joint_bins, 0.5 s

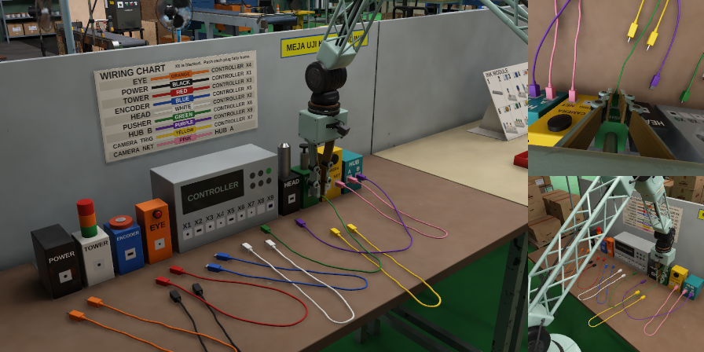R joints 89 50 100 -1 27 2, 41 -818 923, 0 -6 -100, 100 -1 0, 15. Torso joints 230. Base. Camera 1041 232 1540, -56 -74 -37, -79 61 -2

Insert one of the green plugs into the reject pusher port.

128 129 126 128 129 128 0 128 128 128 128
